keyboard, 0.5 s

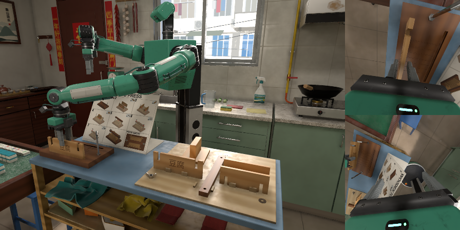R -467 104 1288, 0 100 0, -21 -1 98, 110. L -475 385 927, 0 100 0, 40 0 91, 26. Base. Camera 476, 0 27 96, 100 0 0

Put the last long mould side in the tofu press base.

L> d74 r33 s32 z4
